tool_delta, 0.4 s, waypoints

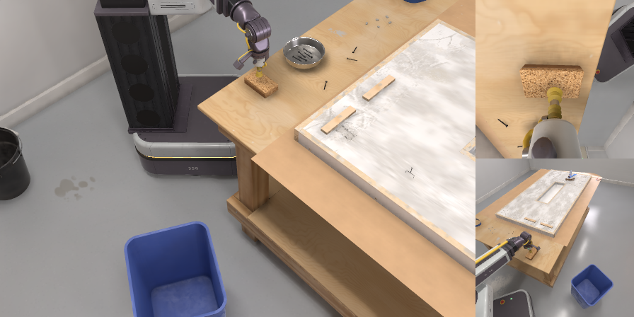R 12 1297 1376, 0 100 0, -83 0 56, 40. Camera 2151, -4 79 62, 100 5 0

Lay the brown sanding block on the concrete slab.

R500497515500500499500
